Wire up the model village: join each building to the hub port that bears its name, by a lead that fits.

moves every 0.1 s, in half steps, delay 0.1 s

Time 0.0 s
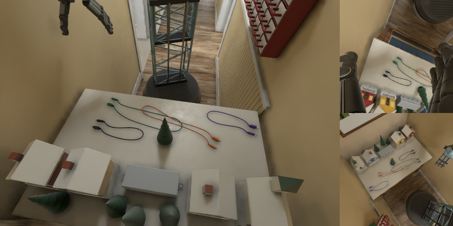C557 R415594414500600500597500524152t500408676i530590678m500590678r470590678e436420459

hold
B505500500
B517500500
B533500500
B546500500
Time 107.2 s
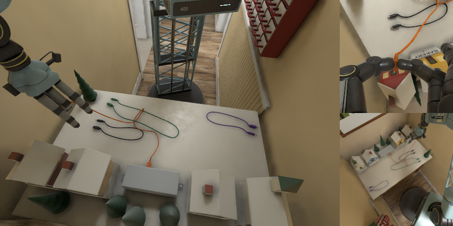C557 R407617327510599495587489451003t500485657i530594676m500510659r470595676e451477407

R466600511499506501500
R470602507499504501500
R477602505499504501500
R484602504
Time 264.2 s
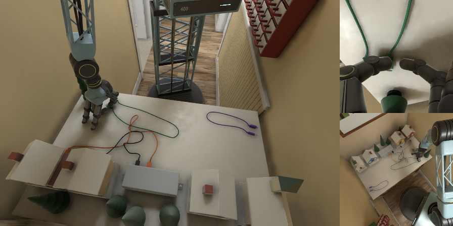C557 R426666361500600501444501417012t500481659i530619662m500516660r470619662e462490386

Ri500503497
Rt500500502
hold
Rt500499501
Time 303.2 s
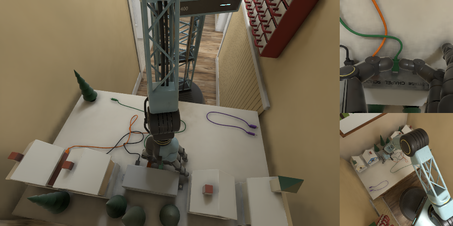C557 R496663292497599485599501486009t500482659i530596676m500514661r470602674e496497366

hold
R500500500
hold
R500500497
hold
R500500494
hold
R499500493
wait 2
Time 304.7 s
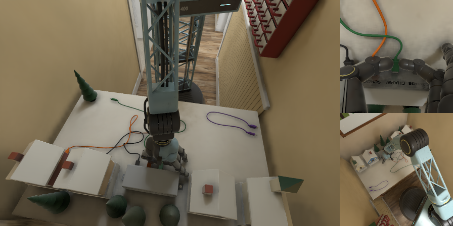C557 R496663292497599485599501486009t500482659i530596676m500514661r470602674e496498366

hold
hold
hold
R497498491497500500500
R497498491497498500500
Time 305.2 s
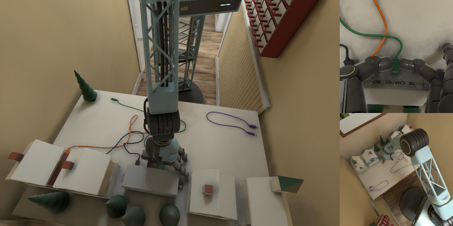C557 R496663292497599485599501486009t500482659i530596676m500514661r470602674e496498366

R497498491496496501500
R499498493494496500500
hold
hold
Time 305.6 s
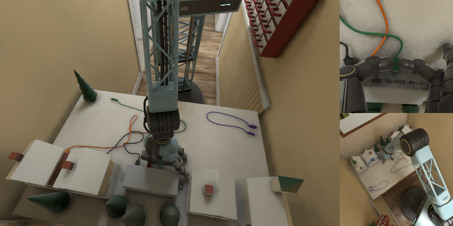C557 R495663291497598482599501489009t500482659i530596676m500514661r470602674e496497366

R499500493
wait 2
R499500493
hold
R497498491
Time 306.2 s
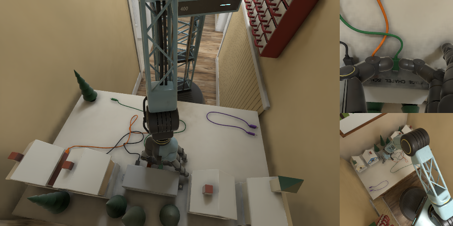C557 R495663291497598482599501489008t500483659i530596676m500514661r470602674e495497366

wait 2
R499500493
hold
Rt500511494i500499500m500484491r500507496
R500498497500498500500t500504498m500494497r500502499
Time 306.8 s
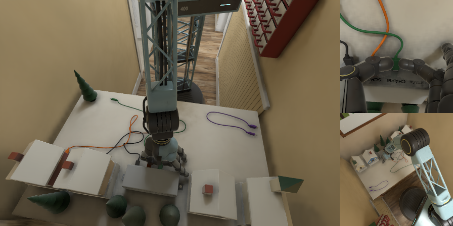C557 R495663291497598481599501489008t500483659i530596676m500514661r470602674e495498366

R501498499t500499500i500501500m500500501r500499500
R501500501500498500500i500501500m500501500r500498501
Rt500498500
R503502506503498503500m500502500
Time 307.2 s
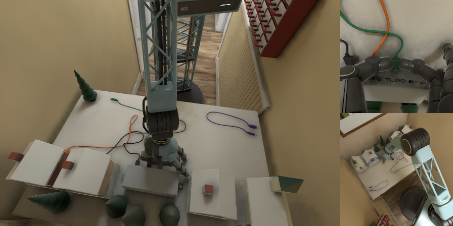C557 R495663291497598481600501491009t500482659i530596676m500514661r470601674e495497366

R504502510506498506500t500497500i500505498m500504500r500504498
R505504514508498509500t500496500i500505497m500505500
R504504516511500509500i500504497
Ri500502499m500502500r500501499
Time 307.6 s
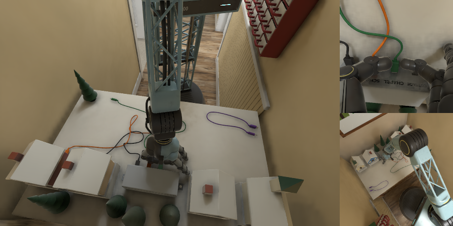C557 R496663293495599485600504492015t500479659i530601674m500518661r470605672e498497365

hold
R499502501500500503500
Rt500503499i500522484m500497499r500517487
Rt500506499m500494499r500519485
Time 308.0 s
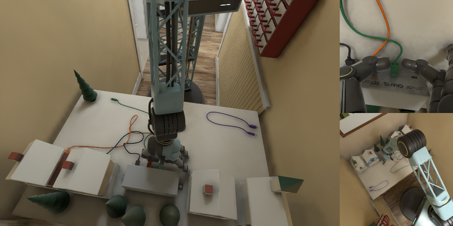C557 R496663294493599488599506492019t500478659i530604672m500520661r470606672e500497365

Rt500504498i500515489m500495497r500514489
Rt500507496i500499501m500489494r500499500
Rt500501500i500501499m500499500r500503498
Rt500502501i500502498m500501502
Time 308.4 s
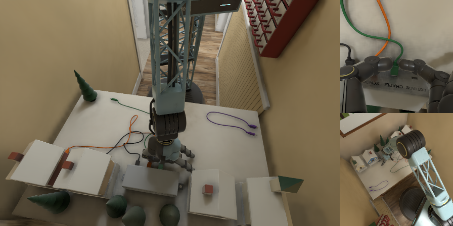C557 R496664294492599488599507492007t500482657i530623659m500513658r470622659e501497365

Rt500502500i500502498m500497500r500501500
Rt500500501i500503497m500501502r500500499
Rt500501500m500499500r500500499
Ri500505496m500503502r500502498
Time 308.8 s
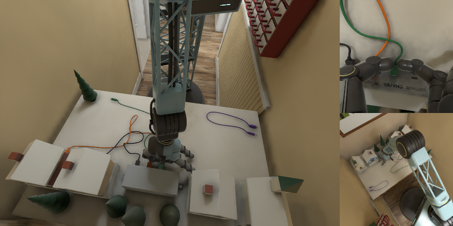C557 R496664294492599488599507492003t500484657i530620661m500511659r470622659e502497365

hold
hold
R500500497t500501500
R497500491
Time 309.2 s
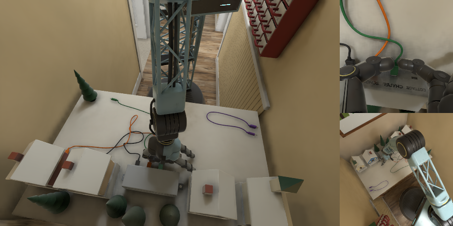C557 R496664294492599488599507492006t500484658i530624657m500513660r470625657e502497365

R497500486
R496500484
R499498482t500500501
hold
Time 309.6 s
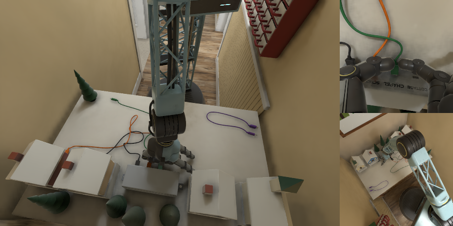C557 R495664293492599488599507492005t500485657i530625657m500513660r470625657e501498364

hold
Rt500499501
R500498486
R500496483
R502496484
R500496486
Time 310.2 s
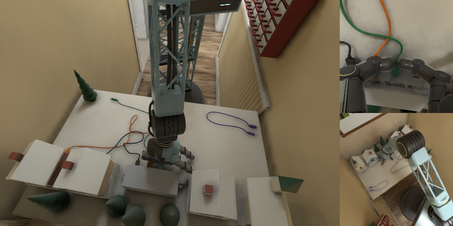C557 R495664293492599488599507492005t500485657i530625657m500513660r470625657e501499364

Rt500499501
hold
R502496487
hold
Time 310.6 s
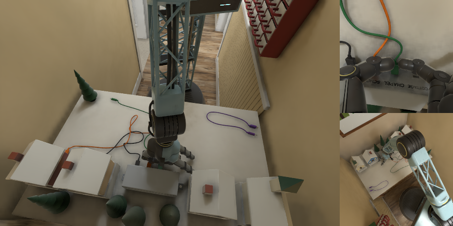C557 R495664293492599488599507492005t500485658i530625657m500513660r470625657e501498364

hold
hold
hold
hold
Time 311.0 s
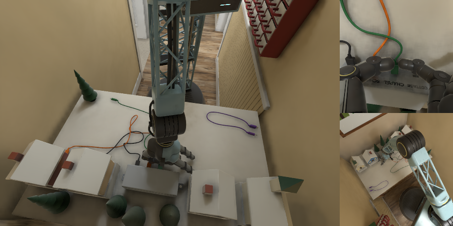C557 R495663292492599488599507492006t500485658i530625657m500513660r470625657e501498364

Rt500499502
R502500487
hold
R503500486
hold
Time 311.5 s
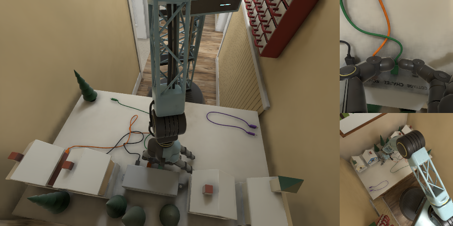C557 R495664292492599488599507492005t500485658i530625657m500513660r470625657e501498364

R502498487
R502498487
Rt500499501
hold
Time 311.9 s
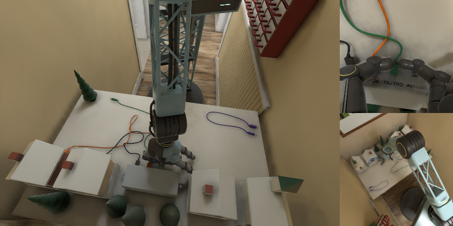C557 R496663292492599488599507492006t500485658i530625657m500513660r470625657e502498364

hold
R502500487
R502500484
hold
R503498483
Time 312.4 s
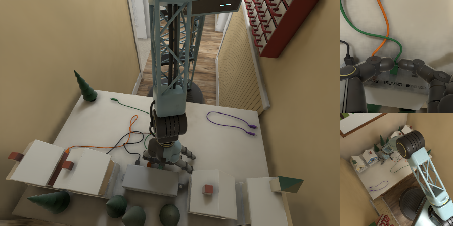C557 R496664292492599488599507492006t500484658i530625657m500513660r470625657e502498364

hold
hold
R502498482
hold
hold
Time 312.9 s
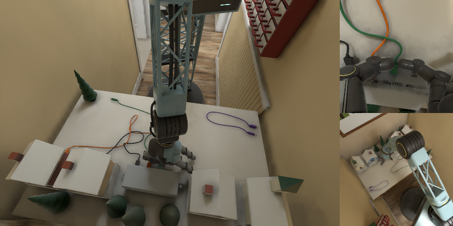C557 R496663292491599488599508491006t500484658i530625657m500513660r470625657e502498364

hold
R500498494t500499500m500502500
R500494508t500498500
R503480520
R510464530501494499500t500499500
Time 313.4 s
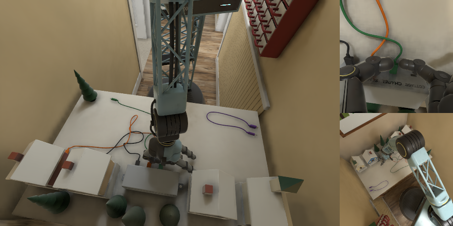C557 R496663293492599487599507492009t500483658i530625657m500515660r470625657e502497364

R539454540503484497500
R569460547506476494500
R589472548507470493500
R590480546509466494500
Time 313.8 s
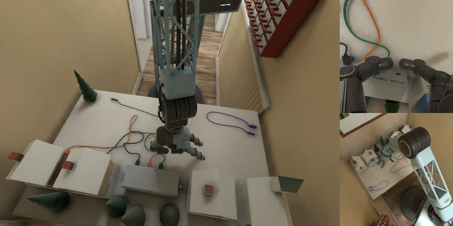C557 R506654302496599489600505504010t500482658i530625657m500515660r470625657e503488369

R596482546507464496500
R603478545507464496500
R603482542509464497500
R599488538507462499500
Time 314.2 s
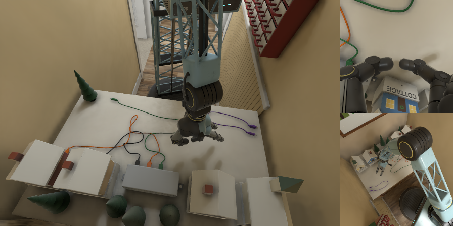C557 R526650311500600493595502530010t500482658i530625657m500515660r470625657e506482372

R601494532504462499500
R606496534504462501500
R607496535504460501500
R606498537504460501500
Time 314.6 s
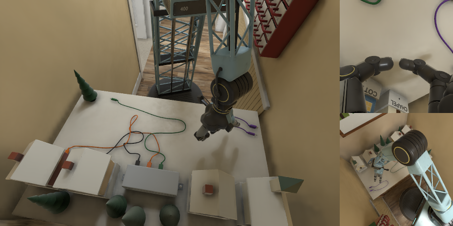C557 R545649318501600496585501552010t500482658i530625657m500515660r470625657e515480372

R603502537501462501500
R603506537501462501500
R604508538501462501500
R601508535501462501500
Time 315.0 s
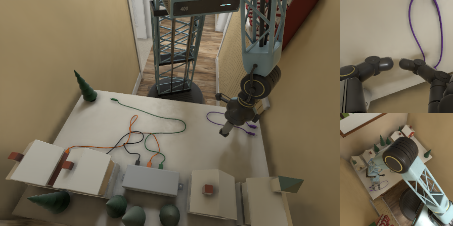C557 R569650326501600498564501576010t500482658i530625657m500515660r470625657e527480371

R601514532501462501500
R600520531501464501500
R594526534500466500500
R586526533500470500500
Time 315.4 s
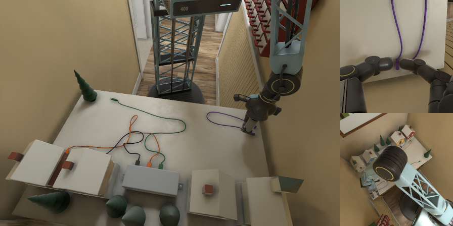C557 R590653333500600499542501591010t500482658i530625657m500515660r470625657e540484370

R568520529500476500500
R548514520500484500500
R524506510499492499500
R508502506
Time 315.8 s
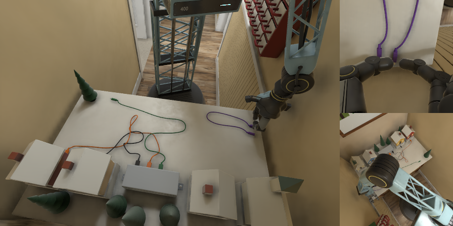C557 R603657339499600499527501596010t500482658i530625657m500515660r470624657e550489369

hold
hold
R497516489500492494500t500502500m500498500
R493530479500486489500t500506500m500495500
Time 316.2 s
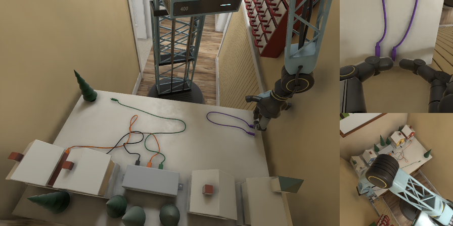C557 R603657339501600499526501597010t500482658i530625657m500515660r470624657e551489369

R492532483500490492500m500495500
R496520493t500505500m500494500
R501512501t500504500m500495500
R499510499t500500499i500499501m500499499
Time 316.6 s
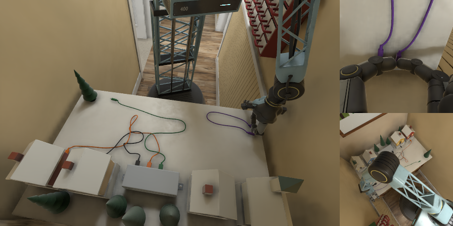C557 R603663336505600499520500598000t500488658i530625657m500509661r470624657e546494365

Rt500501499i500498502m500498499r500498501
Rr500497502
Rr500497502
Ri500499501m500498499
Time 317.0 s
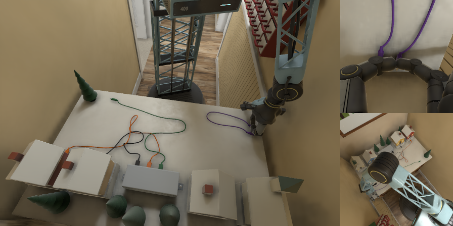C557 R602664336505600499520500598000t500488658i530624658m500509660r470622659e546495365

R500500500i500499501
R501504501500498500500r500500501
R501506501
R500508500r500499501
R499506499
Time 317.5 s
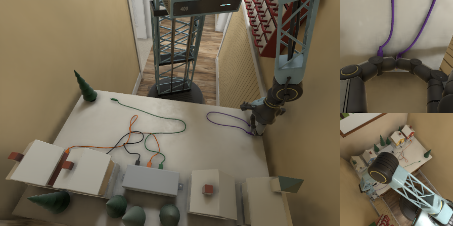C557 R602664336505600499519500598000t500488658i530622659m500508660r470622660e547496365

R500506500
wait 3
R499504501
R500504506
R503504511
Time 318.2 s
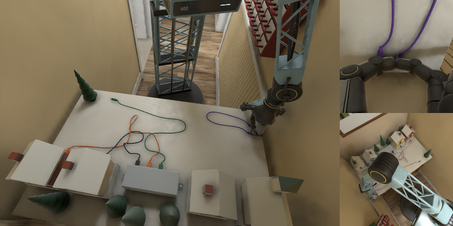C557 R602665336505600499519500598000t500488658i530622659m500508659r470620661e547496365

R504502516
R504502516
R503502511
R501504510
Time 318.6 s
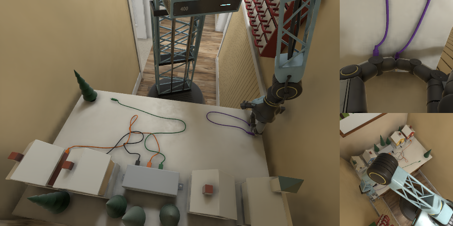C557 R603665339505600499519500598000t500488658i530622659m500508659r470620661e549495366

R503506511
R503508511
R503512509
R503516506
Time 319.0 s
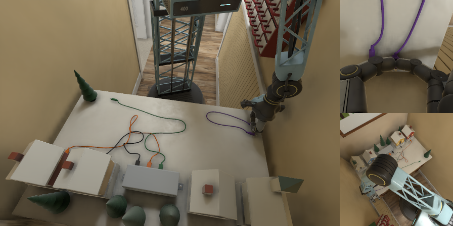C557 R604664340505600499519500598000t500488658i530622659m500508659r470620661e550494366

hold
hold
R499506499
hold
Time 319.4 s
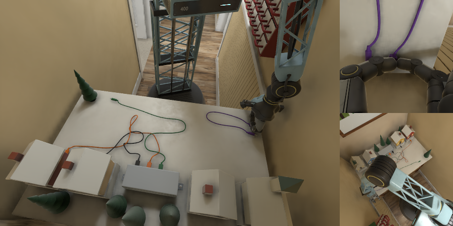C557 R604666341505600499519500598000t500489657i530622659m500510661r470620661e551495366

hold
R497504500t500499501m500499499r500501499
R497504500500502500500t500498501i500501498m500500499r500503498
R496506499500504500500t500494501i500502498m500505500r500504497
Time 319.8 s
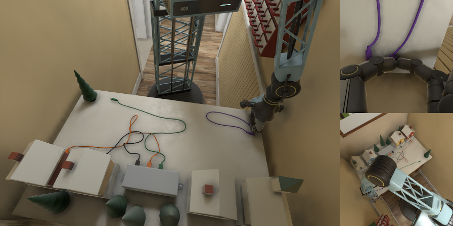C557 R604666341505600499519500598000t500489657i530622659m500510661r470620660e551495366

R493506499500506500500t500497501i500503497m500502500
R489504497500508500500t500493502i500503497m500504500r500501499
R490502496500508500500t500489503i500505496m500506500
R490502496503508500500t500488503r500502498
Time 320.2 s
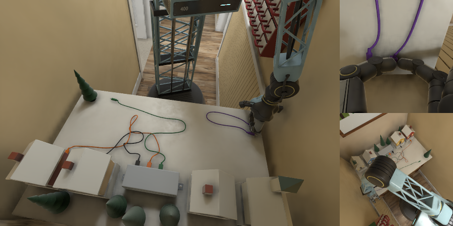C557 R603667341505600498523501597002t500487656i530621660m500513660r470623658e552495366

R492504494503506500500t500489503i500504496
R492504494504506499500t500492503i500501499
Rt500494503
R499502501503502500500t500498502
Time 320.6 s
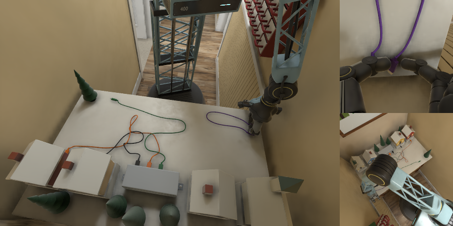C557 R602667340506600500527499596018t500476658i530625657m500518660r470623659e549495366

R501500504503500500500t500502500
R500502503t500503500
Rt500504500
Rt500504500
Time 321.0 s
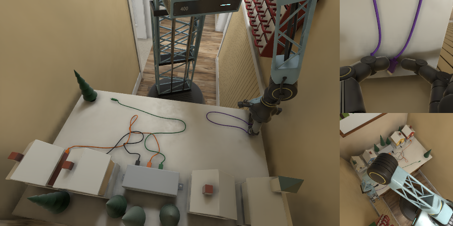C557 R602667340506600501528498596019t500476659i530625657m500518660r470623659e548496365

hold
Rt500503499
hold
hold
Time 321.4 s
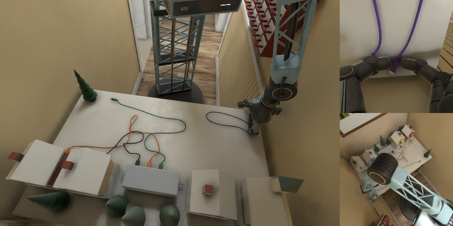C557 R602667340506600501528498596016t500479658i530625657m500518660r470623659e548496365

hold
hold
R500502500492498494500
R501502501483496491500t500501500m500498500r500502498
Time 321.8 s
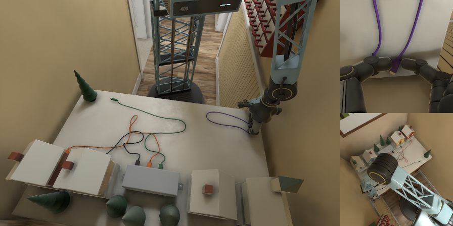C557 R602667340506600501528498596015t500480658i530625657m500518660r470623659e548496365

Rt500504501m500495500
R501498501t500504500
R497498497t500499500m500499499
R500498500499500499500t500502498i500497502m500495497r500501499
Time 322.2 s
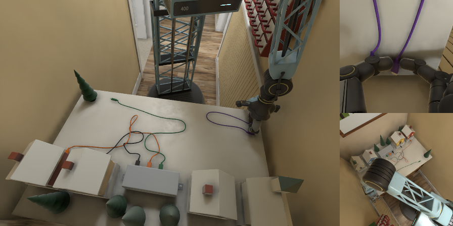C557 R602667340509599493526504596011t500482658i530625657m500516661r470622659e555492369

Rt500505496i500493506m500490494r500498502
Rt500509495i500493506m500487493r500494505
Ri500492506r500492506
Rt500510494i500492506r500492506
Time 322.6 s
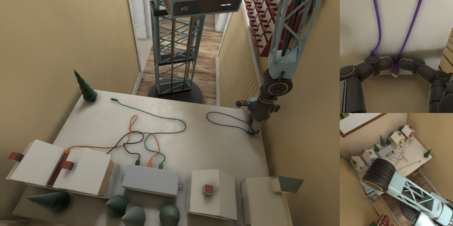C557 R602667340510599493526504596009t500482658i530619661m500514659r470619662e556492369

Ri500492506m500488495r500494504
Ri500492505r500498501
R500496500i500492505
R501490499503500500500i500492505r500503498
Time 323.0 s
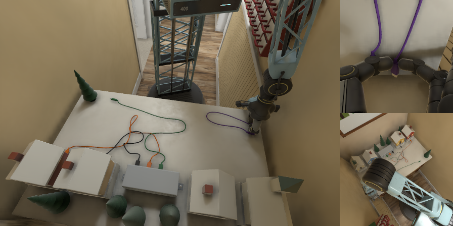C557 R602667340510599493526504596008t500482659i530610669m500513659r470606672e556492369

R500484500504502499500i500492505r500503498
R493480501504502496500
R487476504503502494500
R483478505503504494500
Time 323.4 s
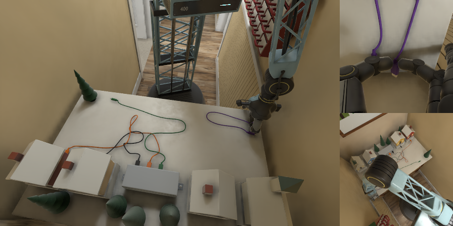C557 R602664340511599495527502596008t500482659i530601674m500513659r470604673e550491368

R487488504
R494496500
hold
Rt500511492m500489495
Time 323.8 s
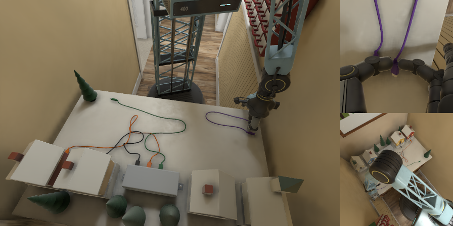C557 R599661341513599496529500596008t500482659i530599675m500513659r470604673e545488368

R497500500501502499500
R483500494503514500500
R468502490503530500500
R455500483503544500500
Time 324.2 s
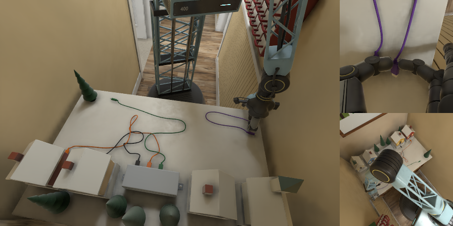C557 R598661340513599496532499595008t500482659i530599675m500513659r470604673e544489368

R448500478506552500500
R448500473506556500500
R451502467504558501500
R459502467504556501500m500490496
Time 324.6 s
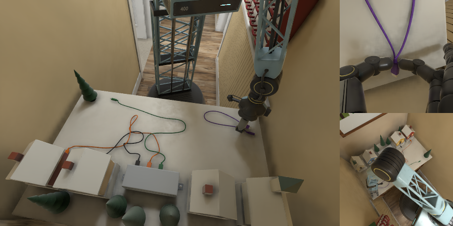C557 R588661336512599495563496577008t500482659i530599675m500513659r470604673e541487369

R461504468504556501500
R458506468504556501500
R461510471504554501500
R472518477501542501500
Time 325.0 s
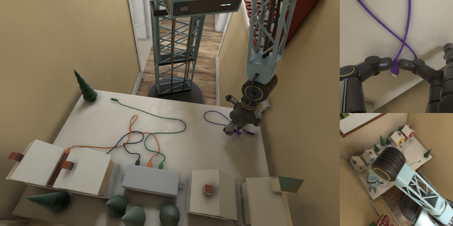C557 R579662329509599494589495545008t500482659i530599675m500513659r470604673e541487368

R483524483500530500500t500508494m500492497r500503498
R496518493t500503498m500497499r500501499
R503510500500504500500t500499500m500500501r500501500
R506504503m500501500
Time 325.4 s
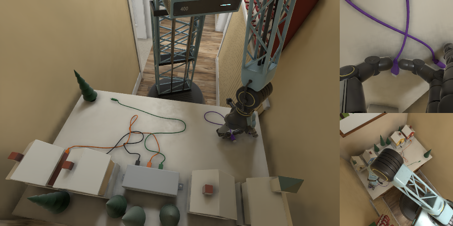C557 R575666325507600493597494523008t500482659i530599675m500513659r470604673e543491367

R506504503t500499500r500502499
R506504503t500499500m500502500
Rt500496500i500502499m500504500r500501500
Rt500497500r500501499
